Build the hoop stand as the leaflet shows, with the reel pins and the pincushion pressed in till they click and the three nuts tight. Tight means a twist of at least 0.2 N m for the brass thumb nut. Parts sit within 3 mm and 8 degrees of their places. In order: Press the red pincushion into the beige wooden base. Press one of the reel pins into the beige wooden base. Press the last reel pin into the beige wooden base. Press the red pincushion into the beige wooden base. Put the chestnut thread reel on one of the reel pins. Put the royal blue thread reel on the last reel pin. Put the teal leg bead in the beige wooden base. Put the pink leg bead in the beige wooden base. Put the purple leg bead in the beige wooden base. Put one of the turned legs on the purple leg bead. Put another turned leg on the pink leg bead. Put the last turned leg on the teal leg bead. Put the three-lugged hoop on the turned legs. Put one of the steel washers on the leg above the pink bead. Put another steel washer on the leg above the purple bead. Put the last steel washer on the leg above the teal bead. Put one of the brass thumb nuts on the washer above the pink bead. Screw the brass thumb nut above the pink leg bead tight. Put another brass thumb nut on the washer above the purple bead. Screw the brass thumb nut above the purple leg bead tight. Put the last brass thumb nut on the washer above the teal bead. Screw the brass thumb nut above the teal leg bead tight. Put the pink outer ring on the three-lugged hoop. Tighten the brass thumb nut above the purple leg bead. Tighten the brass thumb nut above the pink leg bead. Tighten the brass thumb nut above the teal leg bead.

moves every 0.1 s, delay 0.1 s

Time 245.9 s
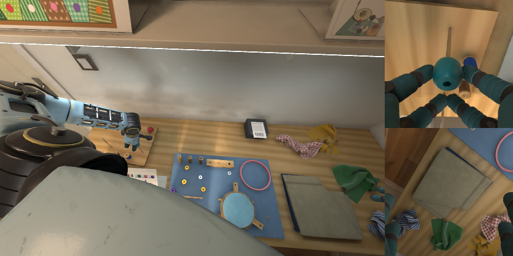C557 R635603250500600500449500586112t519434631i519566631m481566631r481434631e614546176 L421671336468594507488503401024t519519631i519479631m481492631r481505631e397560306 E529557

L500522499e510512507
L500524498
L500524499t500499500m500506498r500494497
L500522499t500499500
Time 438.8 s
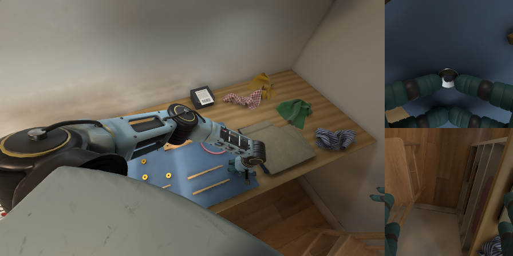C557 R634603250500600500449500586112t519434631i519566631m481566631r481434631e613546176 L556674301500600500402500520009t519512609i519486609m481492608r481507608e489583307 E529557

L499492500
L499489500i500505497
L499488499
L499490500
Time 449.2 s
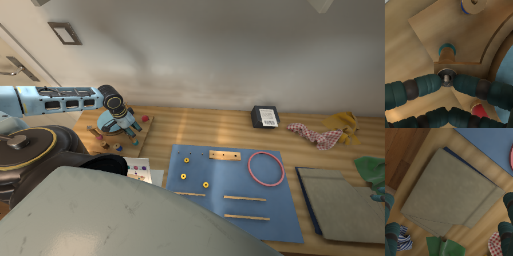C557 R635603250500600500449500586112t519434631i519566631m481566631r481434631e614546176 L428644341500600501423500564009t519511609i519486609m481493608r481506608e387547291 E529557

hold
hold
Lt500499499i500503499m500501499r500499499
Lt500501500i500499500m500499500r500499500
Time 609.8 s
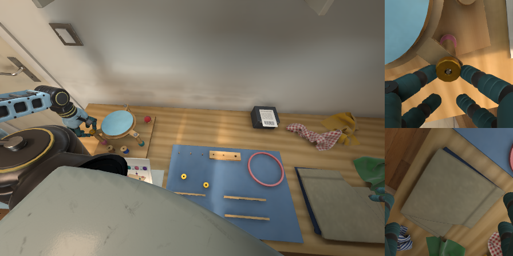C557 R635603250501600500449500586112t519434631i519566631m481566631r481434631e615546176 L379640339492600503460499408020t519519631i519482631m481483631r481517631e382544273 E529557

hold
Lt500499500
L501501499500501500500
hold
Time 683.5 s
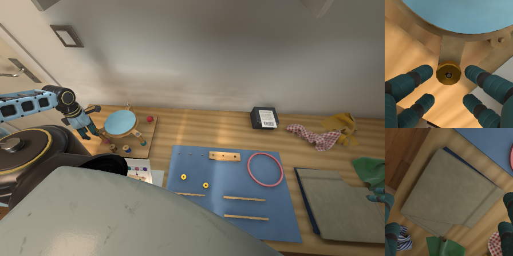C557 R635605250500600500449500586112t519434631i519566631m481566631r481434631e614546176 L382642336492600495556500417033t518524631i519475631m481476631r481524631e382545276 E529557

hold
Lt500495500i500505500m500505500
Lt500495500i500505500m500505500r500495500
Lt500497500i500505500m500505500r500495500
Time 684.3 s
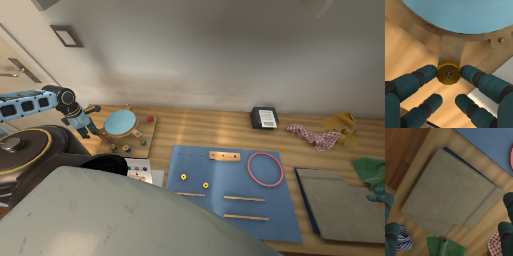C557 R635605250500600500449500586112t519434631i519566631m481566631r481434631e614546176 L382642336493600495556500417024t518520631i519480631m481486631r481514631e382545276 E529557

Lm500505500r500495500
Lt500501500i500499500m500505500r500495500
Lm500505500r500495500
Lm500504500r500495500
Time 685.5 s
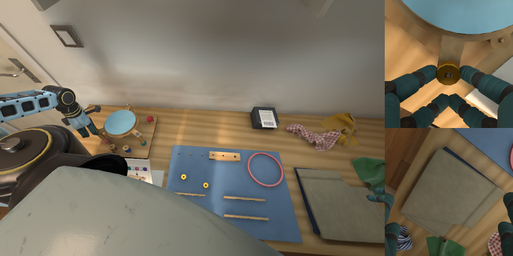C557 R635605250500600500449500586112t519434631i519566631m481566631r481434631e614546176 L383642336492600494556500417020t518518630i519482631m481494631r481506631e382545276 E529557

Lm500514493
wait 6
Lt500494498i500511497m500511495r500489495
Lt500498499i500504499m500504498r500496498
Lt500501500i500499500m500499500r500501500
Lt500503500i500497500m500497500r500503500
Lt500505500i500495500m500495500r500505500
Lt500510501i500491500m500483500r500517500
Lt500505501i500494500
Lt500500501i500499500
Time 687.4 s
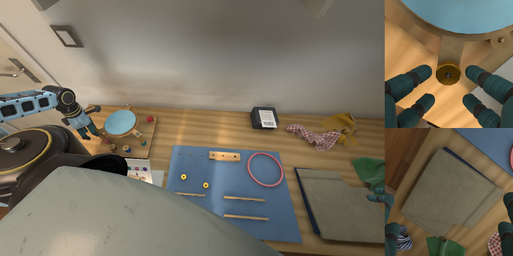C557 R635605250500600500449500586112t519434631i519566631m481566631r481434631e614546176 L382642336492600495555500416034t518525631i519475631m481476631r481524631e382545276 E529557

L499500502500519500500
L499500502500519500500e500503500
L499500502500519500500
L499500502500519500500
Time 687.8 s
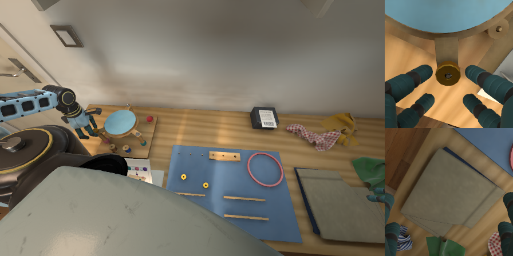C557 R635605250500600500449500586112t519434631i519566631m481566631r481434631e614546176 L382642337491600496534499406033t518525631i519475631m481476631r481524631e382545276 E529557

L499499502500519500500
L499500502500519500500
L499500502500519500500
L500500503500519500500
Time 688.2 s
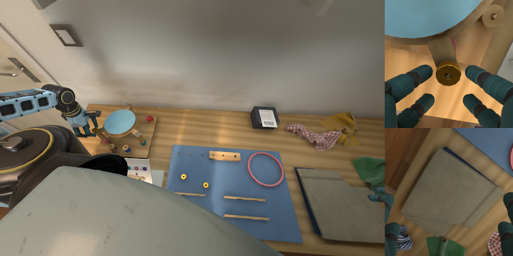C557 R635604250500600500449500586112t519434631i519566631m481566631r481434631e614546176 L381641338491600498511499401033t518525631i519475631m481476631r481524631e382544276 E529557

L500499503500519500500
L500498503500519500500
L500498502500518500500
L500499500500512500500
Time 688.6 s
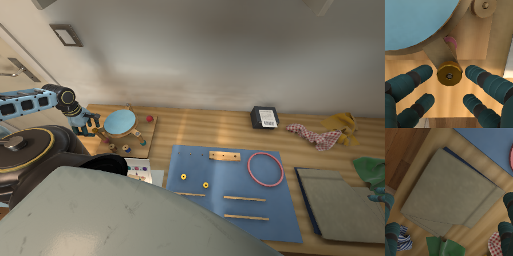C557 R635604250500600500449500586112t519434631i519566631m481566631r481434631e614546176 L381641340491600500487499401033t518525631i519475631m481476631r481524631e382544276 E529557

L500499499500506500500
hold
hold
hold
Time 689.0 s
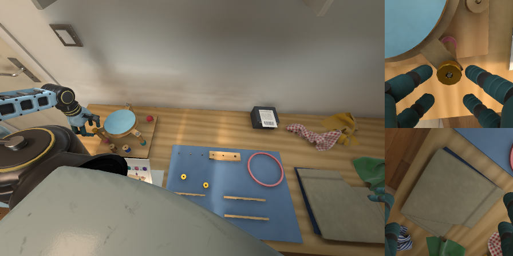C557 R635604250500600500449500586112t519434631i519566631m481566631r481434631e614546176 L381641340491600501476499403033t518525631i519475631m481476631r481524631e382544276 E529557

Lt500495500i500505500m500506500r500494500
hold
Lt500495500i500505500
Lt500495500i500505500m500506500r500494500
Lt500499500i500505500m500505500r500495500
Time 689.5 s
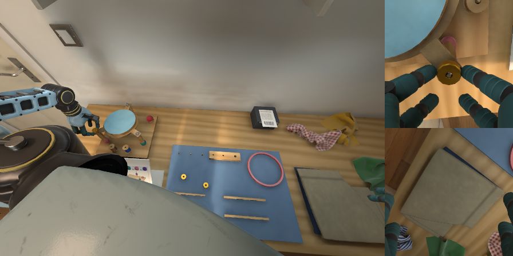C557 R635604250500600500449500586112t519434631i519566631m481566631r481434631e614546176 L381641340491600501476499403024t518520631i519480631m481481631r481519631e382544276 E529557

Li500500499m500506500r500494500
Lm500506500r500494500
Lm500506500r500494500
Lm500506500r500494500
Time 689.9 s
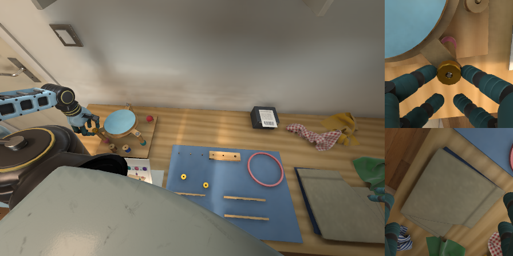C557 R635604250500600500449500586112t519434631i519566631m481566631r481434631e614546176 L381641340491600501476499403024t518520631i519479631m481488631r481512631e382544276 E529557

Li500499501m500506500r500494500
Lm500504500r500496500
Lt500495498i500505498m500505497r500495497
Lt500491497i500511496m500510494r500490494
Lt500489497i500515495m500513493r500487493
Lt500490497i500513496
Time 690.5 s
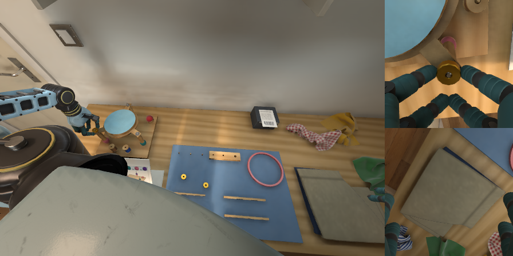C557 R635604250500600500449500586112t519434631i519566631m481566631r481434631e614546176 L381641340491600501476499403021t518518631i519481630m481494630r481506630e382544276 E529557

Li500513496
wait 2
L500499501500508500500
L500499502500514500500e499503498
L501499502501513500500
hold
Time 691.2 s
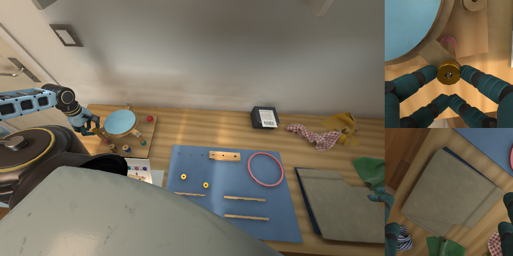C557 R635604250500600500449500586112t519434631i519566631m481566631r481434631e614546176 L381641341491600502468499405021t519518631i519481630m481494630r481506630e382544276 E529557

hold
hold
hold
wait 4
L501499501500507500500
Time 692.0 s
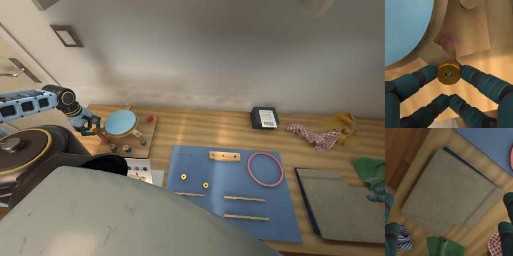C557 R635605250500600500449500586112t519434631i519566631m481566631r481434631e615546176 L381641341491600503463500407020t519518631i519481630m481494630r481506630e382545275 E529557

L501499502500512500500
L501499502500511500500
hold
hold
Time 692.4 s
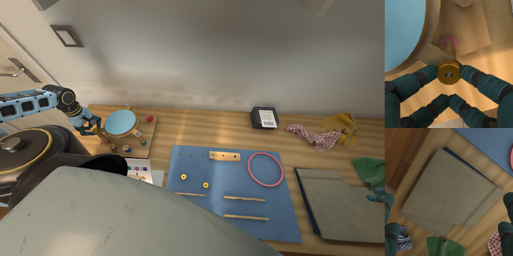C557 R635605250500600500449500586112t519434631i519566631m481566631r481434631e614546176 L382641342491600504453499412020t519518631i519482630m481494630r481506630e382545276 E529557

hold
Lt500488496i500515495m500515492r500485492
Lt500481491i500525488m500525484r500475484
Lt500477489i500530484m500529480r500471480
Li500530484
Lm500529479r500471479
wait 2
L501499501500504500500
L501499501500507500500
L501500501500507499500
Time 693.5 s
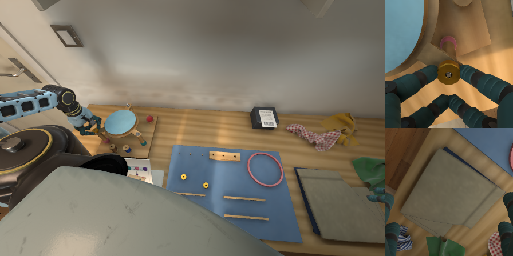C557 R635605250500600500449500586112t519434631i519566631m481566631r481434631e615546176 L382641342491600504451499413018t519517630i519482630m481495630r481505630e382545276 E529557

hold
L501499500
L501499500500500500500
Li501531484
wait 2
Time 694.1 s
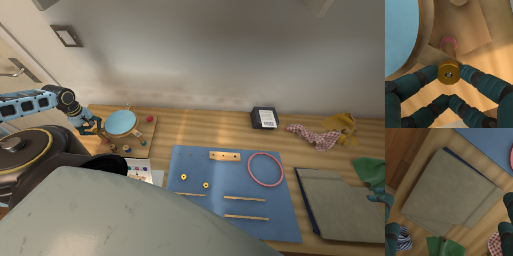C557 R635605250500600500449500586112t519434631i519566631m481566631r481434631e615546176 L382641342492600505446500416018t519517630i519483630m481495630r481505630e382545276 E529557

L501500501500504500500i501531484
L501500501500507500500i501531484
L501500501500507500500i501530484
Li502530484
Li502530484
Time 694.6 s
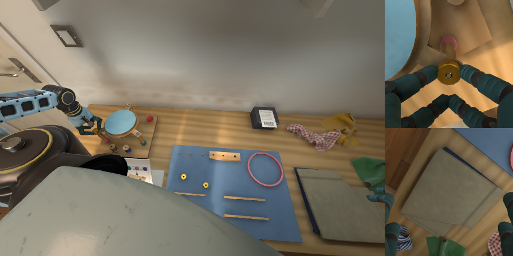C557 R635605250500600500449500586112t519434631i519566631m481566631r481434631e614546176 L382641342492600505441500419018t520517630i519483630m481495630r481505630e382545276 E529557

Li502531484
Li502531484
Li502531484
L500500500500504500500t498478490i502530484
L501500501500507500500i502530484
L500500501500507500500i502531484
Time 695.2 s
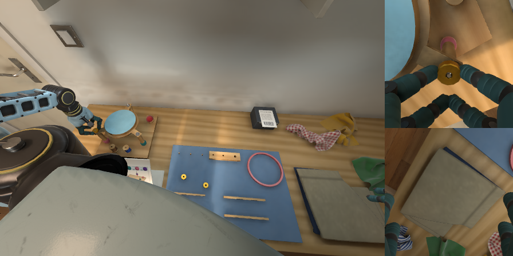C557 R635605250500600500449500586112t519434631i519566631m481566631r481434631e614546176 L382641342492600505439499421018t520517630i519483630m481495630r481505630e382545276 E529557

Li502531484
L500500500i502531484
Li502531483
Li502531483
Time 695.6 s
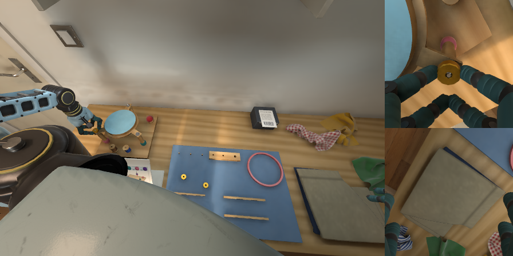C557 R635605250500600500449500586112t519434631i519566631m481566631r481434631e614546176 L382641343493600506435500424018t519517630i519482630m481495630r481505630e382545276 E529557

Li502531483
Li502531484
Li502531484
Li502531483
Li502531483
L500500500500502500500i502531483
L502500501500513500500i503531483
L503500503500526500500i503531483
L504500503500536500500i503531483e500502499
L504500504500538500500i503531483e499503498
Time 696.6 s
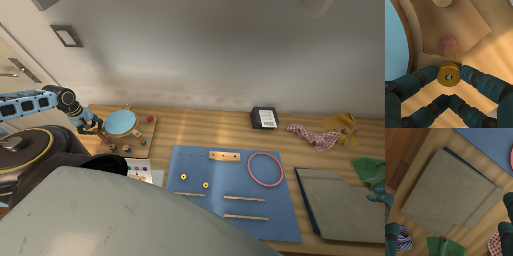C557 R635605250500600500449500586112t519434631i519566631m481566631r481434631e614546176 L383641343494600507421499438017t518517630i519483630m481495630r481505630e382544276 E529557

L502500503500528500500i503530484
Lt500479490i503530483
Lt500484492i500522487m500529480r500471480
L500499502t500489495i500512494m500529480r500471480
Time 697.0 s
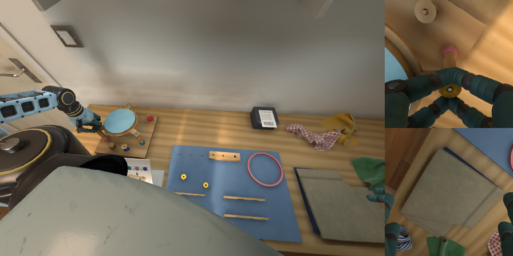C557 R635605250500600500449500586112t519434631i519566631m481566631r481434631e615546176 L384642344496600508406499465000t518506626i519500623m481497629r481503629e382545276 E529557

Li500512494
Lt500512504i500482508m500489502r500511502
Lt500513504i500481508m500484502r500516502
Lt500514504i500480507
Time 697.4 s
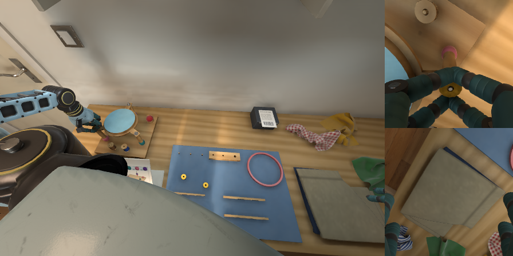C557 R635605250500600500449500586112t519434631i519566631m481566631r481434631e614546176 L384642344496600508406499465000t518509628i519496626m481494630r481507630e382545276 E529557

Lt500509502i500486504
Lt500503501i500495501
Lt501500500i500499500r500501500
Lt500498500i500501500
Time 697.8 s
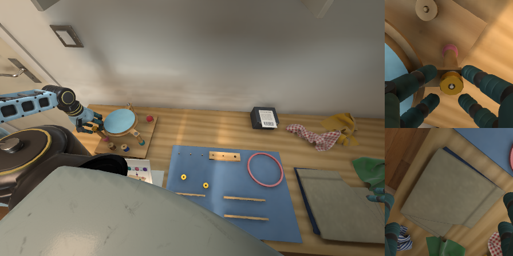C557 R635605250500600500449500586112t519434631i519566631m481566631r481434631e614546176 L384642344496600508406499465025t518521631i519480631m481481631r481519631e382545275 E529557

hold
hold
hold
hold
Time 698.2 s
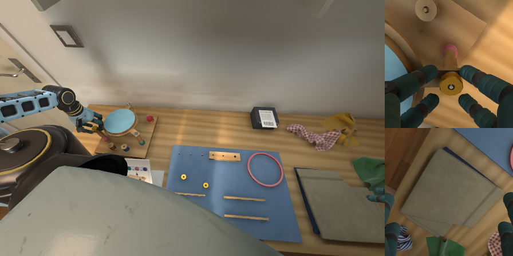C557 R635605250500600500449500586112t519434631i519566631m481566631r481434631e614546176 L384642344496600508406499465022t518519631i519481631m481481631r481519631e382545276 E529557

hold
hold
hold
hold
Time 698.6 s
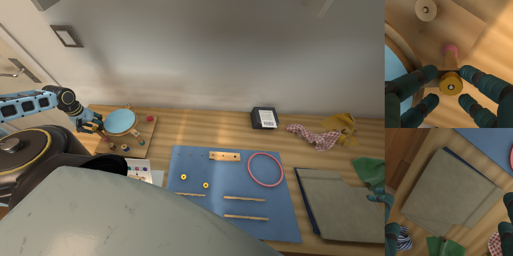C557 R635605250500600500449500586112t519434631i519566631m481566631r481434631e614546176 L384642344496600508406499465022t518519631i519481631m481481631r481519631e382545276 E529557

hold
hold
hold
hold
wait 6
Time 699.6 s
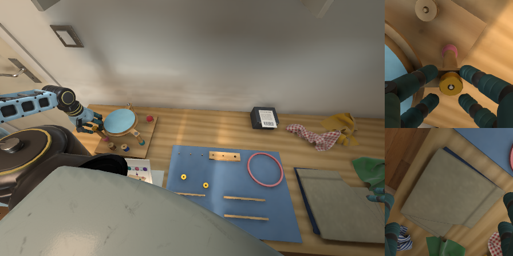C557 R635605250500600500449500586112t519434631i519566631m481566631r481434631e614546176 L384642344496600508406499465022t518519631i519481631m481481631r481519631e382545276 E529557

hold
hold
hold
hold
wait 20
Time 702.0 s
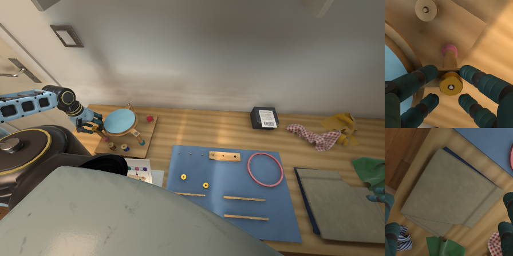C557 R635605250500600500449500586112t519434631i519566631m481566631r481434631e614546176 L384642344496600508406499465022t518519631i519481631m481481631r481519631e382545276 E529557

hold
hold
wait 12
L499500498500498500500t500506500i500495500m500494500r500505500
L498500498500496500500
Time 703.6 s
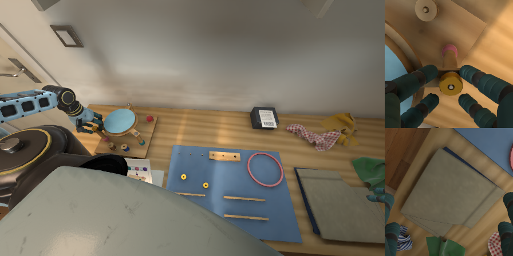C557 R635605250500600500449500586112t519434631i519566631m481566631r481434631e614546176 L384642344496600508406499465022t518519631i519481631m481481631r481519631e382545276 E529557

L497500499501491500500
L497500500501486500500
L497500502500481500500
L497500503500479500500
